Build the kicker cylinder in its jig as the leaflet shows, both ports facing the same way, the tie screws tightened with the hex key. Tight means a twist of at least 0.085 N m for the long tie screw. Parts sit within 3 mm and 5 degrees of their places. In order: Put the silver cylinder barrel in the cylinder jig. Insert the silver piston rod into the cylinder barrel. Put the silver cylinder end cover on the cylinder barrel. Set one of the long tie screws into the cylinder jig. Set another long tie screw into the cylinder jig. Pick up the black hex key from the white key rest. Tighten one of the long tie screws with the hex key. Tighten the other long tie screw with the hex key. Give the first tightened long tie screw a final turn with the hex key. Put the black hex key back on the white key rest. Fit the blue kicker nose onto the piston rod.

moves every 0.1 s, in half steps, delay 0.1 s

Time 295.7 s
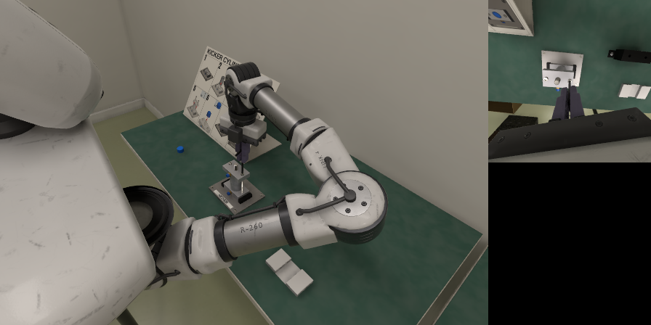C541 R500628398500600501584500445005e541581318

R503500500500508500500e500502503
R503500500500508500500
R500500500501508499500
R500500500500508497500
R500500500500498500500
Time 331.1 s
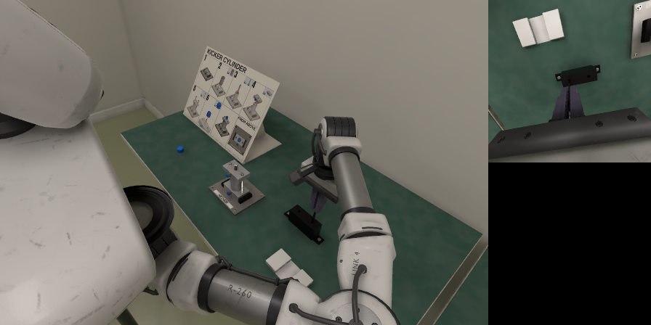C541 R547642367499600499436500577005e535593279

R500504500
R500506500
R500508500
R500508500
R499508499
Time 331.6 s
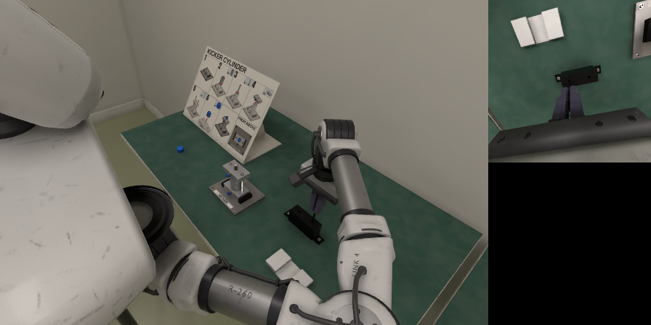C541 R547643367499600499436500577005e535594279

R499508499
R500510500
R500512500
R500512500
R500510500
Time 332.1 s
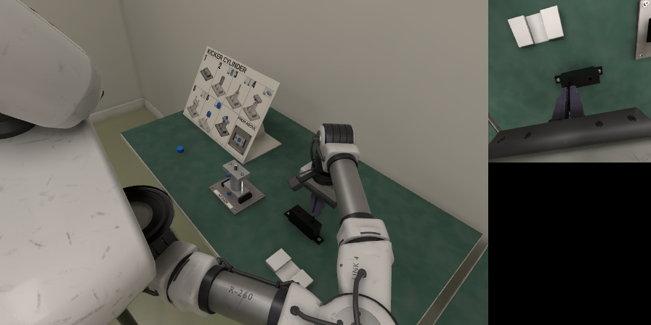C541 R547646367499600499436500577005e535595278

R500510500
R500510500
R500510500
R500510500
R499510501
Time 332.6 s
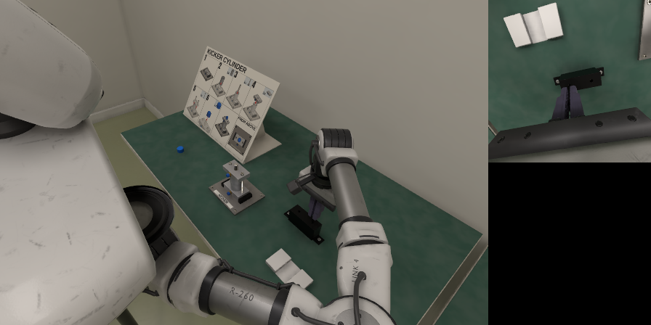C541 R547649367499600499436500577005e535597278

R499510501
R500510500
R500510500
R500510500
hold
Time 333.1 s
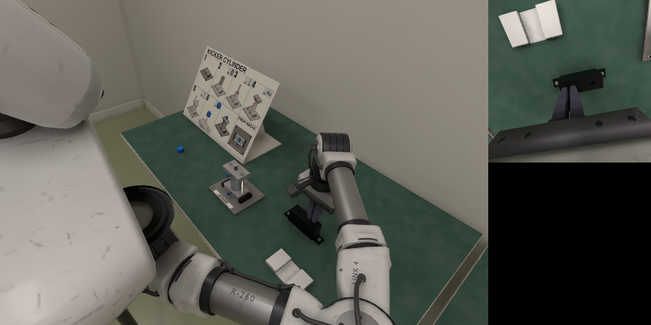C541 R547652367499600499436500577005e535598278

R501504501
hold
hold
hold
R500500497501500499515
R501500499501500499507
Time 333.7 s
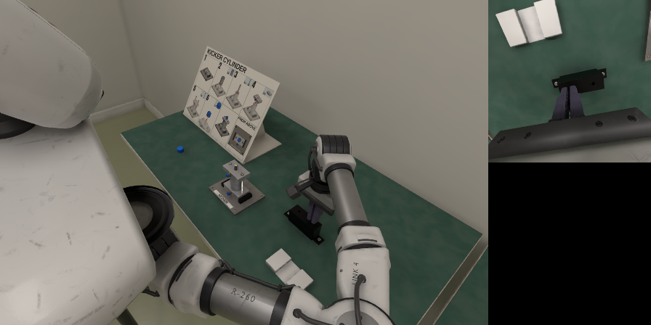C541 R547653367499600499436500577005e536598278

R500500500
hold
hold
hold
hold
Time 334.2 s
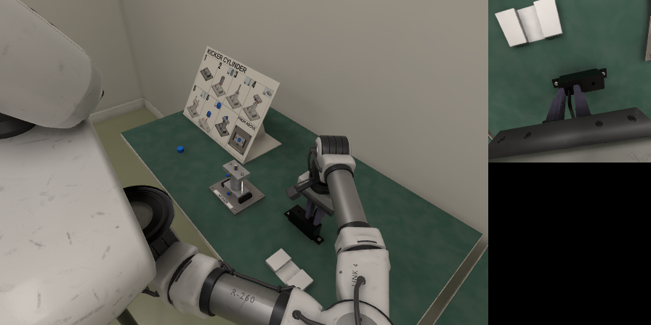C541 R547653367500600500436500577012e535599278

hold
R500500500499500501510
hold
hold
hold
hold
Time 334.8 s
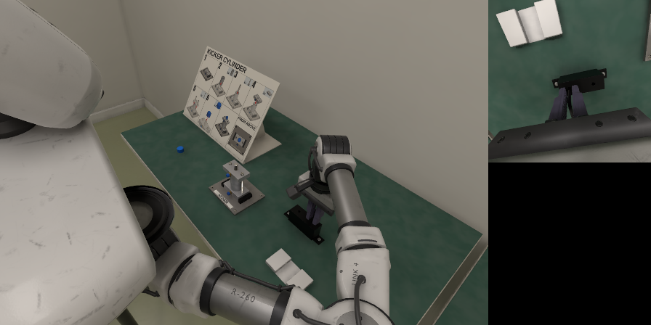C541 R547653367499600499436500577012e536598278

hold
hold
hold
R499486499
R499470499
R500454500
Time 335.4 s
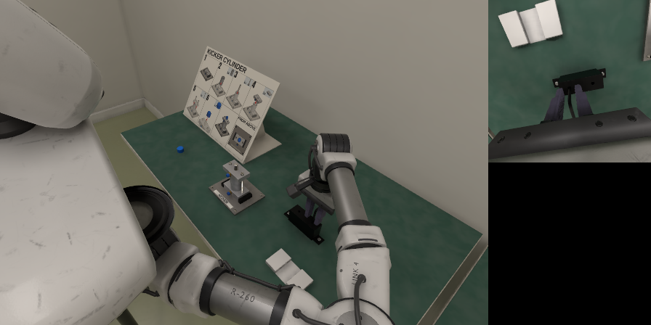C541 R547651367499600499436500577022e535598278

R500444503501502499500
R500448503502508496500
R500460503502514493500
R500478506502522490500
R497494508502528487500
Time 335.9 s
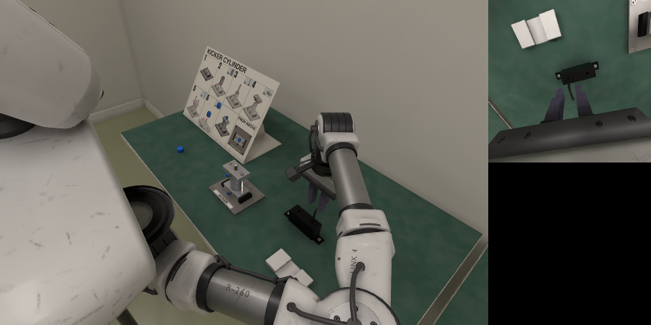C541 R547638368504600501443502582022e534591278

R496500510502530484500
R497500508502530484500
R497500508502530484500
R497500508502530484500
R497500508502530484500e501486516
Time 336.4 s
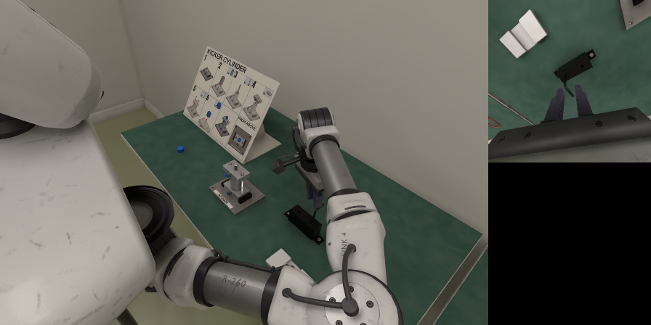C541 R546638370518598499469507595022e532584280

R497498508502530484500e510502519
R497498508502530484500e510498519
R497500508503530486500
R496500507502530484500
R496498507502532484500e508490528
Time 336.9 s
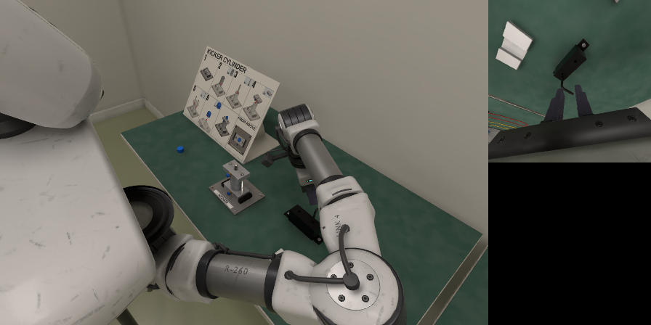C541 R545638373531595494498507600022e534581285

R496498507502532484500e516508531
R497500508502530484500e512502533
R496500507502530484500
R496500507502530484500
R494500506502530484500
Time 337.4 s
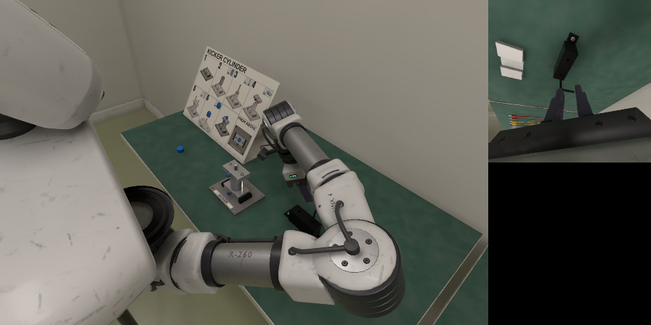C541 R544637374541590485528503596022e536579294

R494504506500530486500
R496512501496528484500
R497520497492528486500
R499526499489530486500
R500528500489530486500
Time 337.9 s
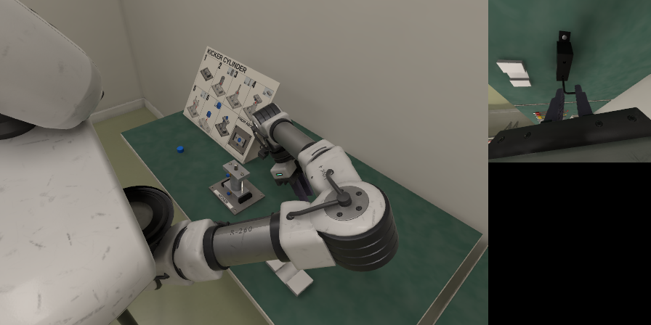C541 R543641375547582469554501584022e536574305

R499528499489528486500
R499528496490528487500
R497524497490524490500
R497520497492520491500
R499518496494514494500
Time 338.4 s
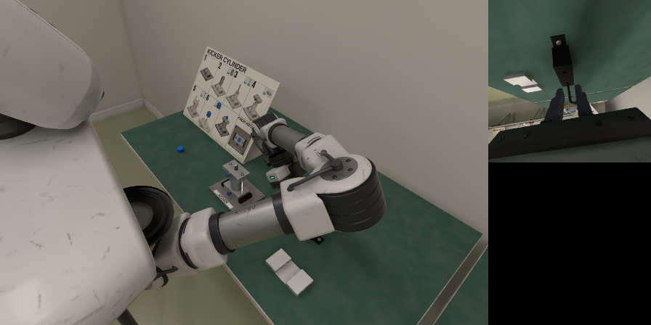C541 R543648374546573449573501568022e538575321

R503516494497508497500e498498513
R504512493e496492507
R503508494
R503504497
R503502497500500500500
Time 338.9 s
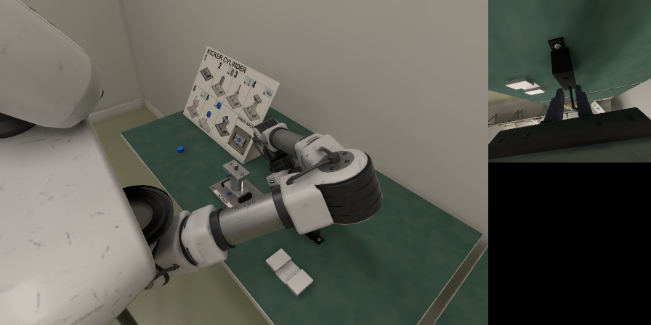C541 R543651373545571445577500564022e538576324

hold
R500500500
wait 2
R502502496
R503502494
R506504492
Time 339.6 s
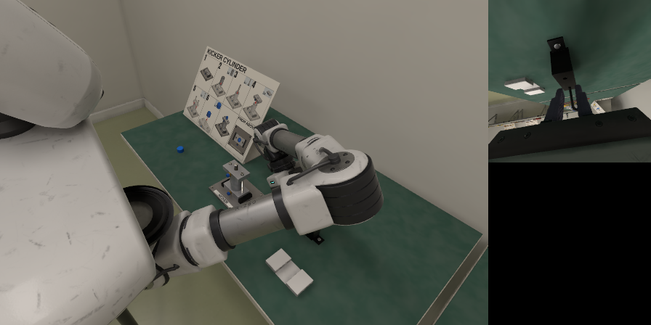C541 R544652372545571445577500564022e538576324

R507504487500500500496
R510506485
R512506483500500500495
R510504485
R509502489
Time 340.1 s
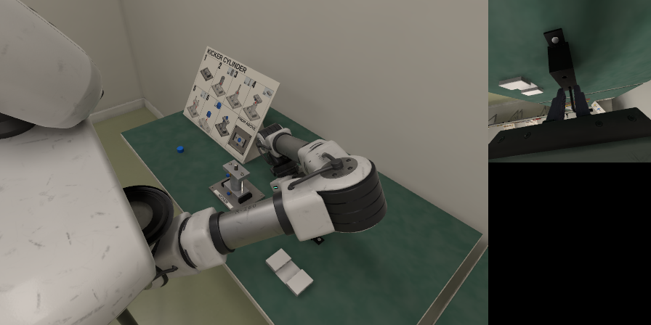C541 R546653369545571445577500564017e538576320

R504502493
R503502494
R503502497
hold
hold
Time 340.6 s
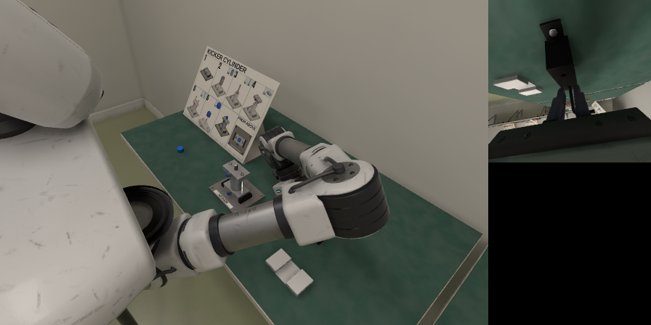C541 R547654367545571445577500564017e538576318

R500500500500500500495
hold
hold
hold
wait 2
R500500500500500500488
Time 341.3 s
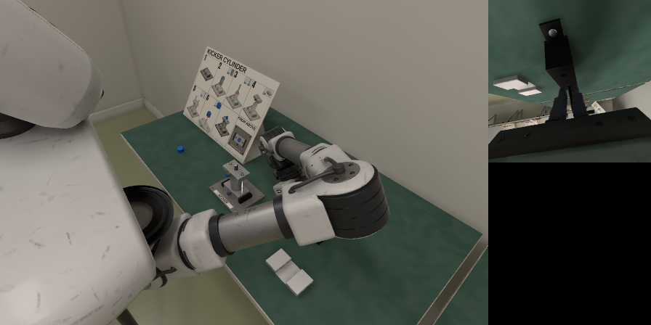C541 R547654367545571445577500564012e538576318

hold
hold
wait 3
R499488499
R499476499
R500462497
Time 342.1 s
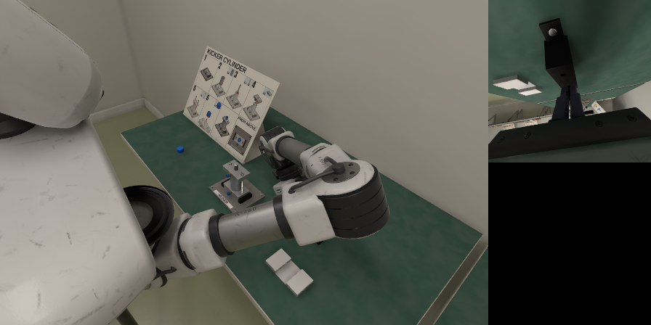C541 R547653367545571445577500564005e538575318

R501450499
R500436500
R499430499
R496438496504500502500
R495454491508500506500e488486462
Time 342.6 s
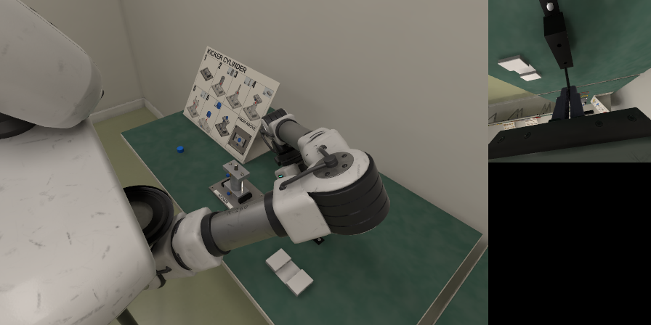C541 R547638367545571446577500564005e533567314

R492474486515500513500e496506443
R488490481521502519500e504526429
R486496477525502520500e503534422
R486498477525500520500
R486498477525500520500
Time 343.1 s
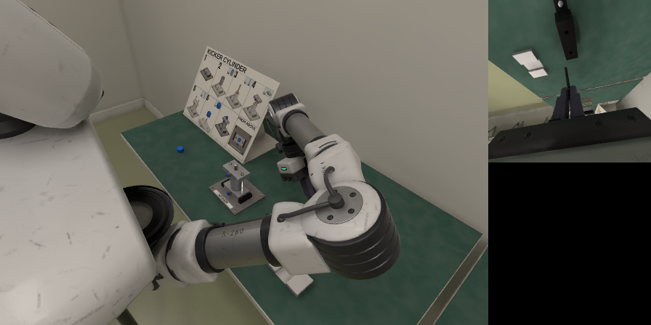C541 R544631362535584458577500563005e532570298

R485498478525500520500
R485498478525500520500
R485496478525500520500
R485496476524500522500
R485498476524500522500
